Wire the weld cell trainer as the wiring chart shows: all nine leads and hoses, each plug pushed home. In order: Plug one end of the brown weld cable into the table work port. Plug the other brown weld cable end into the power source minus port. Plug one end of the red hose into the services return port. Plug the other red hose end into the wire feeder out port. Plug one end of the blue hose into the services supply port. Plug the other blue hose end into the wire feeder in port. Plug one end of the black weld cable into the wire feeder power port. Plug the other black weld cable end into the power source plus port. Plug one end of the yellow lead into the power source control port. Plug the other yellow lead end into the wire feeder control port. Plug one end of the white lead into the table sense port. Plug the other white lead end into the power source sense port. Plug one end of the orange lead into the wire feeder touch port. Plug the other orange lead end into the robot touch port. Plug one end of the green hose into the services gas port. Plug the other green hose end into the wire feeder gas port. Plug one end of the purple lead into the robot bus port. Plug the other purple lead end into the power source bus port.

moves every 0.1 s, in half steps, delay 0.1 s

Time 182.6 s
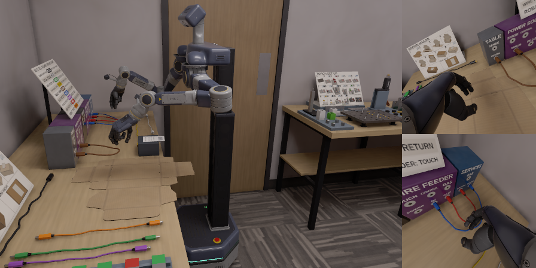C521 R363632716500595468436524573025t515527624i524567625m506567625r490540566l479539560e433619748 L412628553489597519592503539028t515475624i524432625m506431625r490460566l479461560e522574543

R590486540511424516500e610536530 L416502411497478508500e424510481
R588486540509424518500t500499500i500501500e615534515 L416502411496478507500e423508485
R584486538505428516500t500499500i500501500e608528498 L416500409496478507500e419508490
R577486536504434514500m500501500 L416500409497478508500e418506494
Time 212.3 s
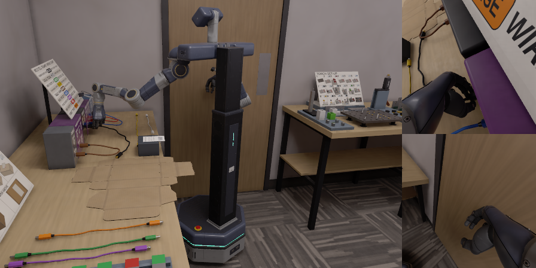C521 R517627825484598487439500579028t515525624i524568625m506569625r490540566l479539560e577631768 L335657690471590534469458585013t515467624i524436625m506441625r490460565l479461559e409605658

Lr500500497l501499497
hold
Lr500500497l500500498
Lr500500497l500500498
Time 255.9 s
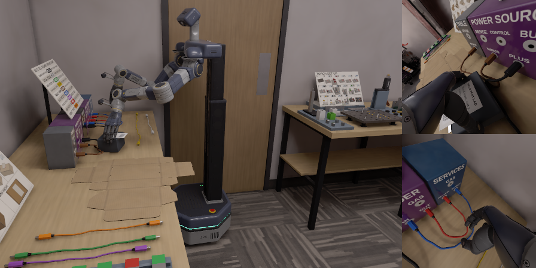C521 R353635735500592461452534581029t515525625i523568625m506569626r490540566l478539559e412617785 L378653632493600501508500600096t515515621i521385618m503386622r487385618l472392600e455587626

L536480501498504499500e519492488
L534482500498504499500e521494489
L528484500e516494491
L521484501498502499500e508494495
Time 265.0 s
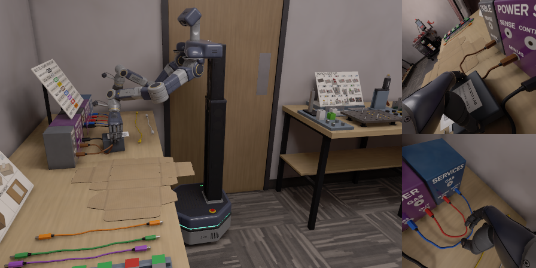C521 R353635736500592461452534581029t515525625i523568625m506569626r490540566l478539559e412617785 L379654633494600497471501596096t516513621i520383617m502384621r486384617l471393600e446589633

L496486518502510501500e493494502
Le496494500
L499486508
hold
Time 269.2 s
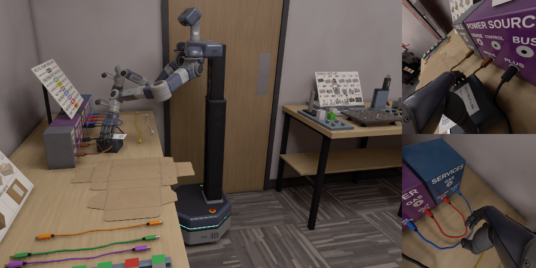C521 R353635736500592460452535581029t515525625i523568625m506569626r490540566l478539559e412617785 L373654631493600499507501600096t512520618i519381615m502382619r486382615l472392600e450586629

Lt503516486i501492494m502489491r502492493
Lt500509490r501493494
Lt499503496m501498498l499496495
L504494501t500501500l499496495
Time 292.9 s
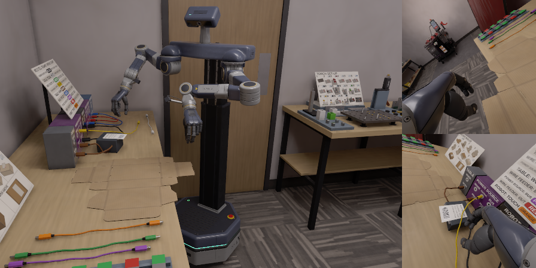C521 R388627660516598487434501425029t515525625i523569626m507568625r490540566l479540559e402551760 L488629569495599491467507594023t516474624i523436625m506435625r490460565l479461559e556576578

Lt500494499i500502500m500502500r500500499l500500499
R501500502 Lt499504501i501496501m500497501r500500501l501500501
R501500502500500500500 Lm500497500r500500501
Lt500504501
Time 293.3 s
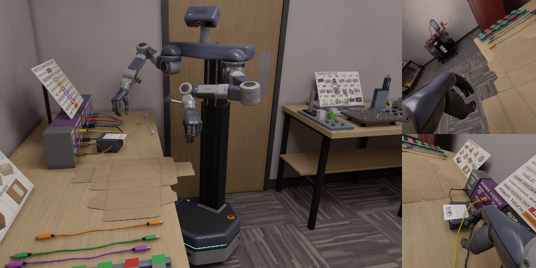C521 R389627661516598487439500421029t515525625i523569626m507568625r490540566l479540559e404548761 L488629568496599491467507594019t515470624i524436625m506436625r490460565l479461559e556576578

hold
L503500501
L504500500
L504502500
L504500500
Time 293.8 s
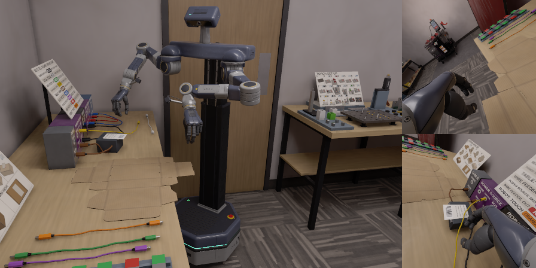C521 R388627661516598487439500421029t515525625i523569626m507568625r490540566l479540559e404548761 L488629568496599491467507594024t515473624i524434625m506434625r490460566l479461559e556576578

hold
hold
hold
Re499510503
Re502530508
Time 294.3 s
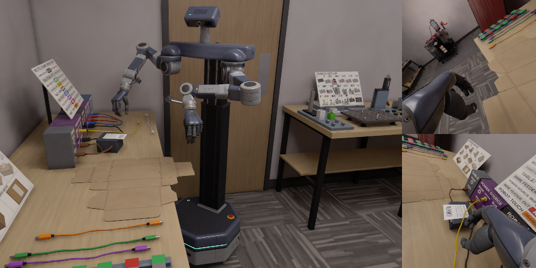C521 R389627661516598487439500421029t515525625i523569626m507568625r490540566l479540559e404548761 L488630568496599491467507594024t515473624i524434625m506434625r490460566l479461559e557576578

Re504548514 L501500502
Re503540512
hold
hold
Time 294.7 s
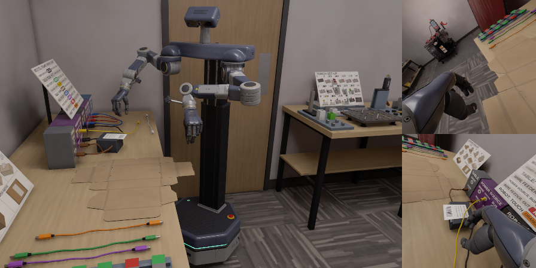C521 R389627661516598487439500421029t515525625i523569626m507568625r490540566l479540559e405556764 L488629568496599491467507594024t515473624i524434625m506434625r490460566l479461559e556576578

hold
hold
B500500499
B500500495
B500501489
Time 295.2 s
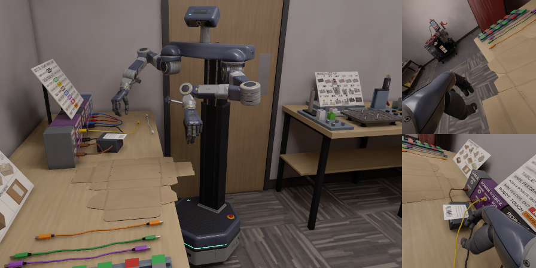C521 R388627661516598487439500421029t515525625i523569626m507568625r490540566l479540559e405556764 L488630568496599491467507594024t515473624i524434625m506434625r490460566l479461559e556576578

B500501482
B500501477
B500502471
B500502466
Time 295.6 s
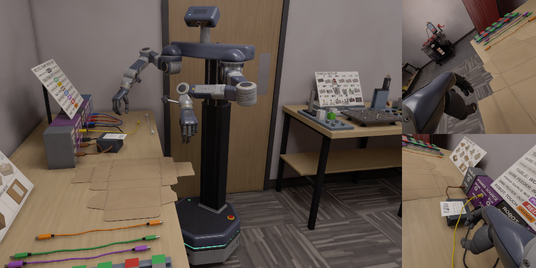C521 R387627667516598487435500424029t515525625i523569626m507568625r490540566l479540559e409556769 L482630569495599491472507596024t515473624i524434625m506434625r490460566l479461559e551576576

B500502460
B500503455
B500503450
B500503446
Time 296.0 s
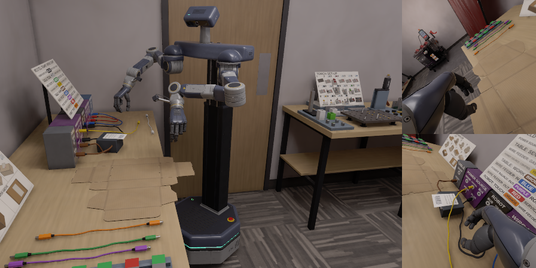C521 R385627681514598485426500433029t515525625i523569626m507568625r490540566l479540559e419556780 L468630573494599492484507598024t515473624i524434625m506434625r490460566l479461559e537576571

B500504442
B499504437
B500504433
B500504430
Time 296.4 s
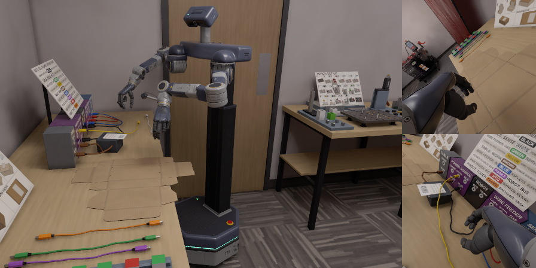C521 R386627703511598482415500447029t515525625i523569626m507568625r490540566l479540559e437556794 L448630581493599493502507600024t515473624i524434625m506434625r490460566l479461559e515576567

B500504427
B500504424
B500505421
B500505419
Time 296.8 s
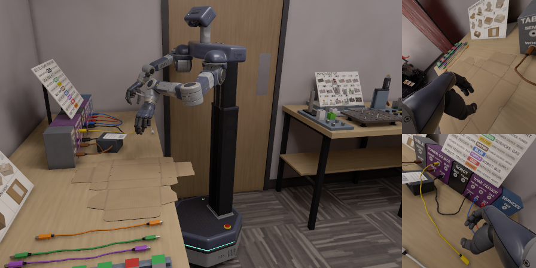C521 R392627729507598480406500467029t515525625i523569626m507568625r490540566l479540559e462556806 L425630597491599495524507597024t515473624i524434625m506434625r490460566l479461559e488576568

B500505418
B500505417
B500505416
B500505416
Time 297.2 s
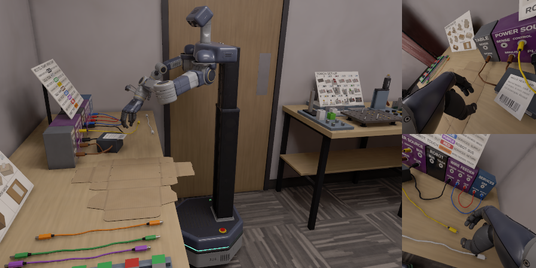C521 R406627756502598479400500492029t515525625i523569626m507568625r490540566l479540559e493556813 L405630620490599497547507588024t515473624i524434625m506434625r490460566l479461559e458576576

B500505416
B500505417
B500505417
B500505419
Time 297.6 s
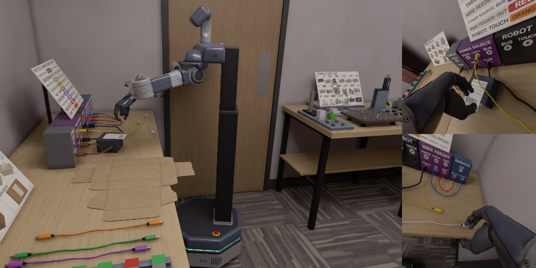C521 R426627779496598479402500518029t515525625i523569626m507568625r490540566l479540559e525556812 L390630648490599500568507573024t515473624i524434625m506434625r490460566l479461559e431576592

B500505420
B500505423
B500504425
B500504428
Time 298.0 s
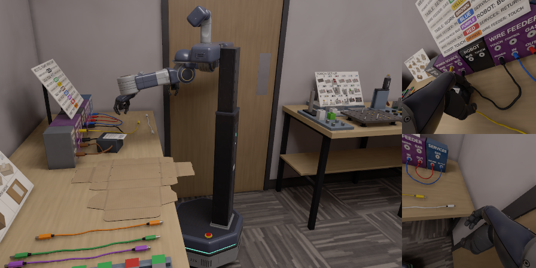C521 R451627795491598481409500541029t515525625i523569626m507568625r490540566l479540559e555556803 L384630677490599502584507554024t515473624i524434625m506434625r490460566l479461559e409576613

B500504431
B500504435
B500504439
B500504443
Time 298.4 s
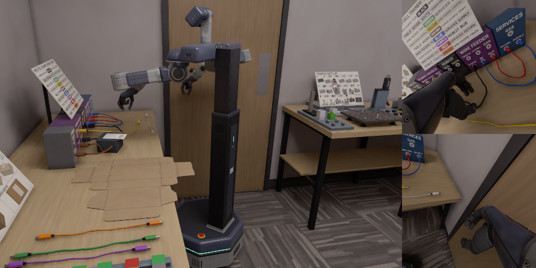C521 R475627805488598483420500560029t515525625i523569626m507568625r490540566l479540559e578556790 L384630703491599504594507535024t515473624i524434625m506434625r490460566l479461559e395576635

B500503448
B500502453
B500502457
B499502462
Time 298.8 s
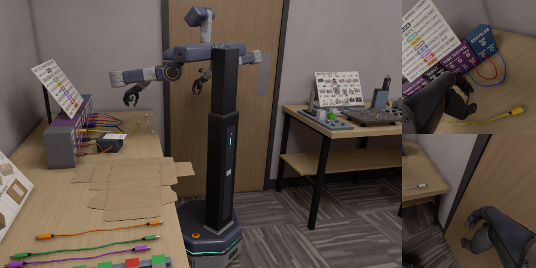C521 R494627808485598486431500572029t515525625i523569626m507568625r490540566l479540559e594556777 L388630723492599506598507519024t515473624i524434625m506434625r490460566l479461559e388576654

B499502468
B500502474
B500502480
B500501485
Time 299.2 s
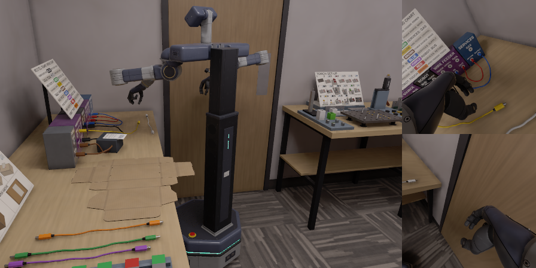C521 R506627808484598487438500579029t515525625i523569626m507568625r490540566l479540559e602556767 L392629734492599507599507509024t515473624i524434625m506434625r490460566l479461559e385576666

B500500491
hold
hold
hold
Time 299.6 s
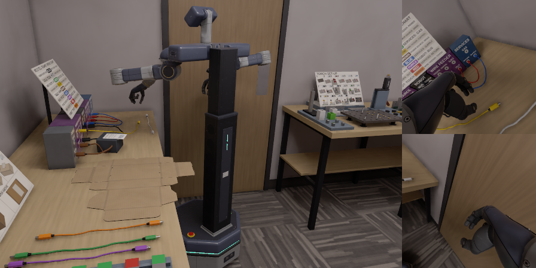C521 R510627808483598488441500580029t515525625i523569626m507568625r490540566l479540559e605556764 L393630738492599507600507506024t515473624i524434625m506434625r490460566l479461559e384576669

L500502497
L500518497
L499538496
L499556496500498500500
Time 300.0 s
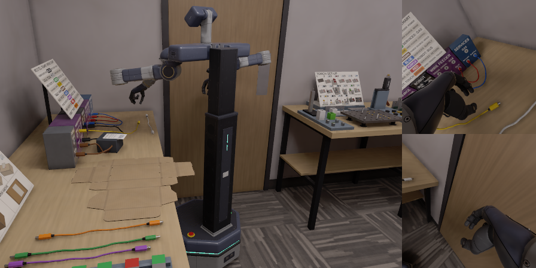C521 R510627808483598488441500580029t515525625i523569626m507568625r490540566l479540559e605556764 L394631738492599507600507506024t515473624i524434625m506434625r490460566l479461559e385577669

L499568493e506528500
L499574493500498500500e507528502
L499572493e508532501
L500558494e508528501
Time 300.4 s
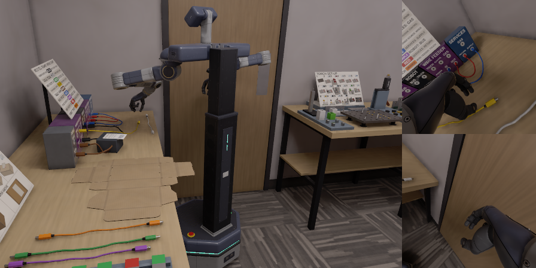C521 R510627808483598488441500580029t515525625i523569626m507568625r490540566l479540559e604556765 L393646737492600506599507507024t515473624i524434625m506434625r490460566l479461559e386583669

L500538497500498500500e505518503
L500522497
L500510497
L500504497
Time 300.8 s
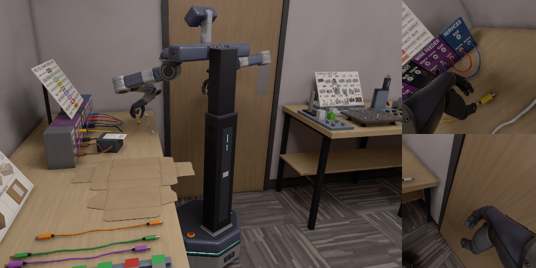C521 R510627808483598488441500580029t515525625i523569626m507568625r490540566l479540559e604556765 L393655736492600506599507508024t515473624i524434625m506434625r490460566l479461559e387588669

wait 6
L502498499
hold
hold
hold
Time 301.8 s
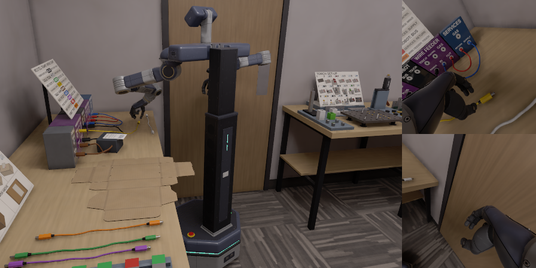C521 R510627808483598488441500580029t515525625i523569626m507568625r490540566l479540559e604556765 L393656736492600506599507508024t515473624i524434625m506434625r490460566l479461559e387588669

L499508508503496500500
L500516518503492500500
L501524523500490500500
L500530521500490500500
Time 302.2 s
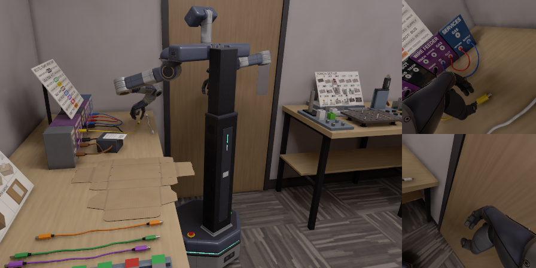C521 R510627808483598488441500580029t515525625i523569626m507568625r490540566l479540559e604556765 L393658739492599507599507512024t515473624i524434625m506434625r490460566l479461559e388590672

L500532513500492500500
L501530504e507512515
L500524500
L500518497
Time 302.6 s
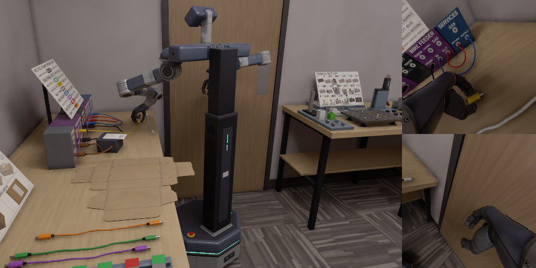C521 R510627808483598488441500580029t515525625i523569626m507568625r490540566l479540559e604556765 L393666742492600506598507517024t515473624i524434625m506434625r490460566l479461559e391594677

L500510497
Lt500496500i500504500m500504500
Lt500496500i500505500
Lt500496500i500505500m500505500
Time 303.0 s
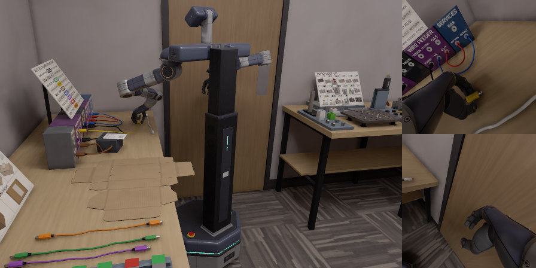C521 R510627808483598488441500580029t515525625i523569626m507568625r490540566l479540559e604556765 L393667742492599506598507517021t515472624i524436625m506436625r490460566l479461559e391595677

Lt500496500i500505500m500505500
Lt500495500i500505500m500505500
Lt500495500i500506500m500505500
Lt500499500i500506500m500499500
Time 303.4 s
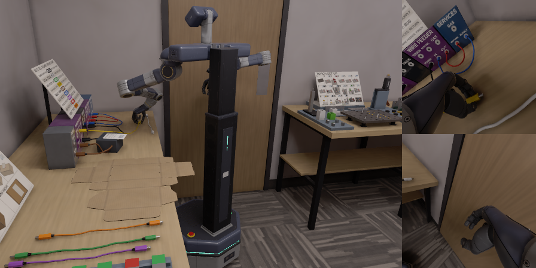C521 R510627808483598488441500580029t515525625i523569626m507568625r490540566l479540559e604556765 L393666742492600506598507517014t515470625i524442626m506441626r490460566l479461559e391595677

Lt500494499i499502499m500502499
Lt501486496i498504497m500505497r500500498l500500499
Lt502478493i498507496m499509496r500500497l500500497
Lt502476492i498509497m499509496r500500497
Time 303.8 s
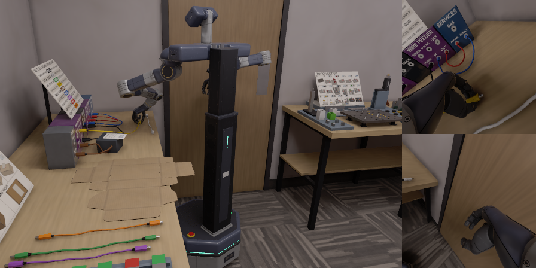C521 R510627808483598488441500580029t515525625i523569626m507568625r490540566l479540559e604556765 L393667742492600506598506517012t515470625i523444625m507442625r490460565l479461559e391595677

Lt502478493r500500497l501500497
Lr500500497
Li498510496r500500497l501499498
Lr500500497l500500498
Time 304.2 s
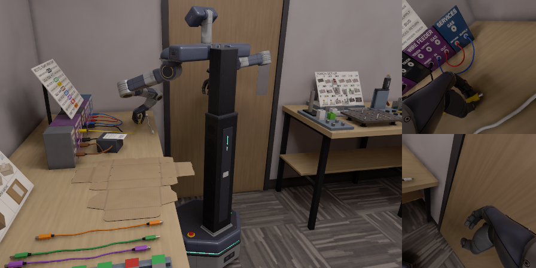C521 R510627808483598488441500580029t515525625i523569626m507568625r490540566l479540559e604556765 L393667742492600506598507517011t515469625i523444626m506442625r490460561l479460555e391595677

hold
Lr500499497l500500498
L499502496
L499492493
L499478490500498500500r499499499l500499499
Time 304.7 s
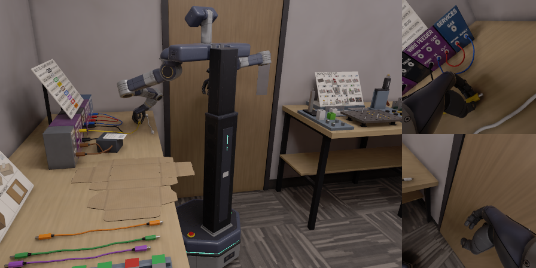C521 R510627808483598488441500580029t515525625i523569626m507568625r490540566l479540559e604556765 L393666742492600506598507517010t515468625i523444625m506442625r491459557l479460552e391595677

L497458487502490499500
L491446481500480494500e491482489
L483436478502464490500i499510496r500498499l500499499e491482489
L476430476505448485500e495492488
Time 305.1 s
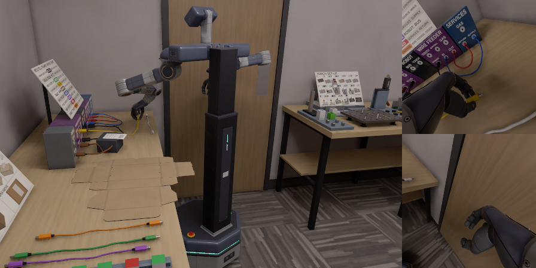C521 R510627808483598488441500580029t515525625i523569626m507568625r490540566l479540559e604556764 L392657739495600506596504528010t515468625i523444625m506442625r490459557l478459552e390593674

L468426469507434481500e488474486
L464428465511426480500e478438487
L459434462516422481500e475420474
L452442454517422483500e480422462
